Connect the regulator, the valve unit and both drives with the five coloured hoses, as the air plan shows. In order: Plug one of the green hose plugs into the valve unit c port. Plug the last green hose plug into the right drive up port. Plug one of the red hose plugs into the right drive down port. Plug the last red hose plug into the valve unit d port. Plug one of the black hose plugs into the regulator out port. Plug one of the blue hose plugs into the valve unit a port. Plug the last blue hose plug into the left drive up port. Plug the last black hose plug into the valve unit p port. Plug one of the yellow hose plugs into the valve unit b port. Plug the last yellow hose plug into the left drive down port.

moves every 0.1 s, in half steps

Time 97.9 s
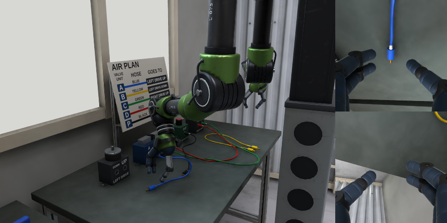C515 R614589617485596525401485499045t500468646i512531647m488530646e588529518 L487613470473596493559511420045t500532646i512469646m488470647e529530415

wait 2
R499496494
L499498494 B500499500
R497498491 L498498492 B500497500
R496500488 L496500488 B500495500
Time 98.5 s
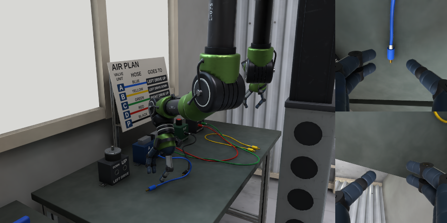C515 R614588617485596525401485499045t500468646i512531647m488530646e588529518 L487613470473596493559511420045t500532646i512469646m488470647e529530415

R494500487 L494500487 B500494500
R493500486 L493500486 B500493500
R492498483 L490498482 B500491500
R489498476 L488498478 B501490500
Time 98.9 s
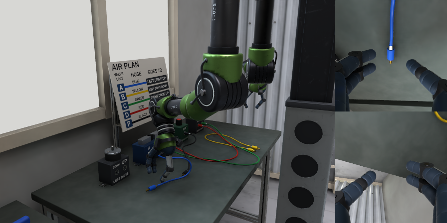C515 R615588617485596525401485499045t500468646i512531647m488530646e589530518 L488613470473596493559511420045t500532646i512469646m488470647e532530416

R489498473 L488498475 B501489500
R486498474 L486500474 B500488500
R484498473 L485500471 B500486500
R485500469 L485500469 B500485500
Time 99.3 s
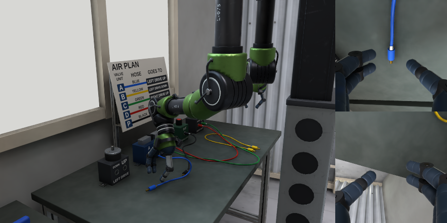C515 R614588617485596525401485499045t500468646i512531647m488530646e591530518 L487613471473596494559511420045t500532646i512469646m488470647e535530419

R483500467 L483498467 B500485500
R482500465 L481500466 B500485500
R482498465 L481500464 B501484500
R479498462 L479500462 B501483499
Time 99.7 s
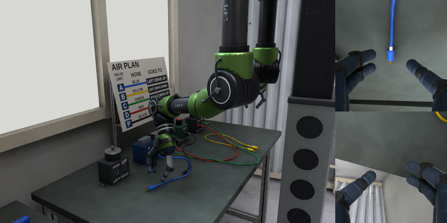C515 R615588617485596525401485499045t500468646i512531647m488530646e593530518 L488613471473596493559511420045t500532646i512469646m488470647e540530423

R478498464 L480498465 B500483499
R479500462 L480498465 B500483500
R481500464 L482500462 B500483500
R482500462 L482500462 B500483500
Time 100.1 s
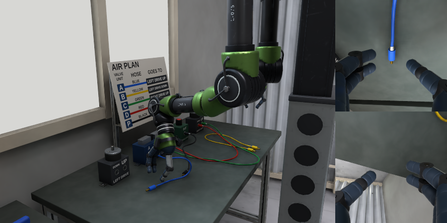C515 R615588617485596525401485499045t500468646i512531647m488530646e596529518 L488613471473596494559511420045t500532646i512469646m488470647e546529427

R481498464 L481500464 B500483500
R481498464 L480498465 B501483500
R481500466 L481498466 B501484500
R480500468 L481500466 B500485500
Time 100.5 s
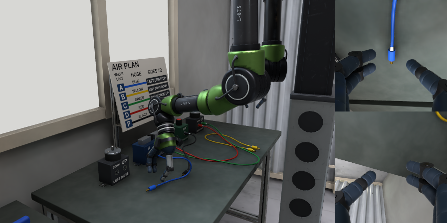C515 R615588617485596525401485499045t500468646i512531647m488530646e600528517 L488613471473596494559511420045t500532646i512469646m488470647e552529433

R482500469 L483500467 B500486500
R484498470 L485500469 B500487500
R485498471 L487500472 B500488500
R486498474 L488500475 B500489500
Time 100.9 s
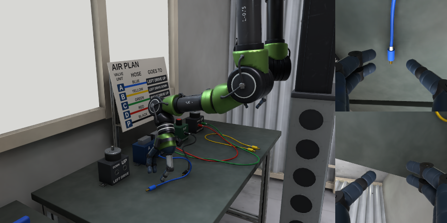C515 R615588617485596525401485499045t500468646i512531647m488530646e603527517 L488613471473596494559511420045t500532646i512469646m488470647e556529438

R489500476 L488498478 B500490500
R490500479 L489498481 B500491500
R492500483 L489500483 B500492500
R493498486 L493500486 B501494500
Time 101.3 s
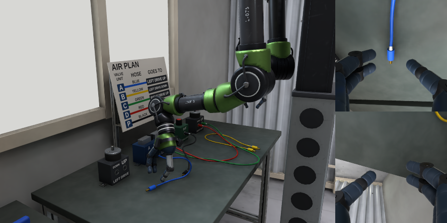C515 R615588617485596525401485499045t500468646i512531647m488530646e606526517 L488613471473596494559511420045t500532646i512469646m488470647e559529441

R495500490 L493500488 B500496500
R495498492 B500497500
hold
hold
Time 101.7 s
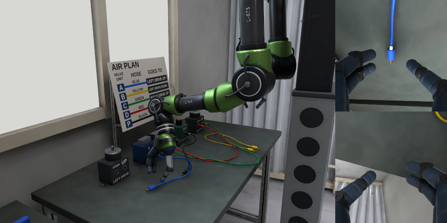C515 R615588617485596525401485499045t500468646i512531647m488530646e607526517 L487613471473596494559511420045t500532646i512469646m488470647e560529443

hold
L499500494510498499500
L498500489518494498500
L495500485524492496500
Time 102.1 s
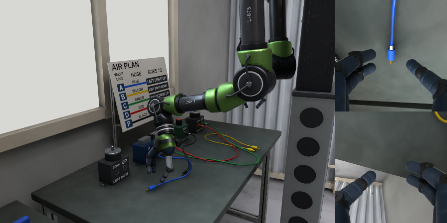C515 R615588617485596525401485499045t500468646i512531647m488530646e607526517 L487613470473596498560515422045t500532646i512469646m488470647e561529443

L497500486524494496500
L497498491517496499500
L499498494
hold
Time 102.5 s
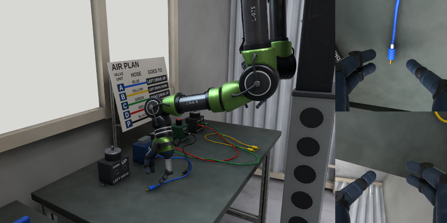C515 R615588617485596525401485499045t500468646i512531647m488530646e607526517 L486613468474596508563523426045t500532646i512469646m488470647e564528443

hold
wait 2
L503500499
L504502501
hold
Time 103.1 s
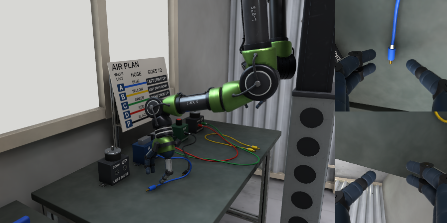C515 R615588617485596525401485499045t500468646i512531647m488530646e607526517 L487613468474596508563523426045t500532646i512469646m488470647e564528443

L502500501
hold
hold
L494508501498500489500t500494500i500505500m500505500
L489516502494500480500
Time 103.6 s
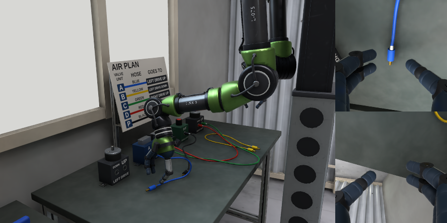C515 R615588617485596525401485499045t500468646i512531647m488530646e607526517 L487614469477597507564520425041t500529646i512471646m488471647e563529443

L482528505491500470500t500494500m500505500
L481536504489500466500t500495500i500505500m500505500
L483538503491500470500i500505500m500505500
L489534502494500480500t500496499i500502500m500502500
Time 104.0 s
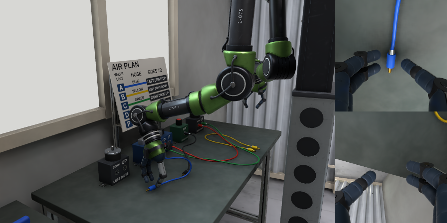C515 R615588617485596525401485499045t500468646i512531647m488530646e607526517 L484621469495600502566504425029t500523646i512477646m488477646e549530450

L497530501496500488500t500489496i500507498m500507498
L500524500497500493500t500499500i500501500m500501500
L503516499t500502501
Lt500505502
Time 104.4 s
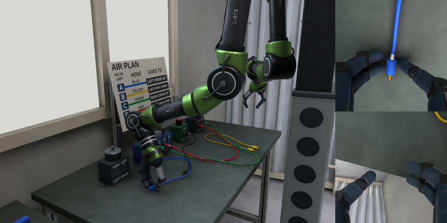C515 R615588617485596525401485499045t500468646i512531647m488530646e607526517 L483624469500600500566500425024t500520645i512479646m488479646e543530452

hold
Lt500497500i500503500m500503500
Li500504500m500504500
Lt500496500
Lt500496500i500504500m500504500
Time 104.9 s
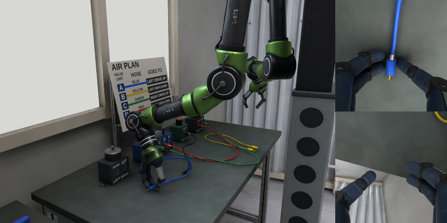C515 R615588617485596525401485499045t500468646i512531647m488530646e607526517 L483624470500600500566500425018t500518645i512482646m488483646e542530453

Lt500496500i500504500m500504500
Li500504500m500504500
Lt500496500i500504500m500504500
Li500504500m500504500
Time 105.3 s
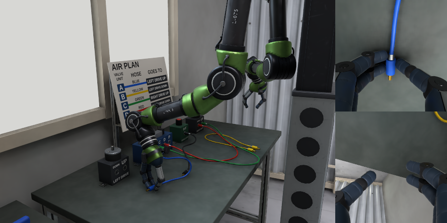C515 R615588617485596525401485499045t500468646i512531647m488530646e607526517 L483624470500600500566500425011t500515645i512487646m488486647e543530453

Lt500501500i500504500m500499500
Li500501500
Lt500491497i500505498m500507498
Lt500482492i500512495m500515495
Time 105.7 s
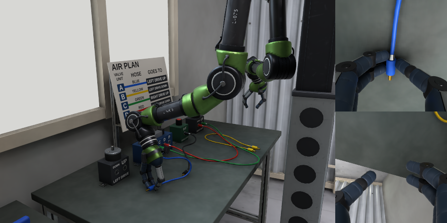C515 R615588617485596525401485499045t500468646i512531647m488530646e607526517 L483624470500600500566500425009t500513645i512488646m488487646e543530453

Lt500475487i500517491m500520491
Li500518492
hold
Lt500479489
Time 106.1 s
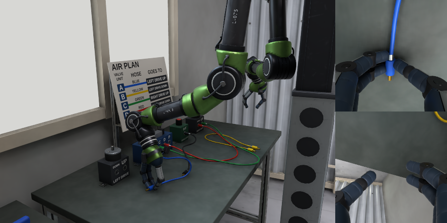C515 R615588617485596525401485499045t500468646i512531647m488530646e607526517 L483625470500600500566500425007t500512644i512489646m488487646e543530452

hold
hold
L504486498502500511500
L504470498507502522500
L503452499510512533500
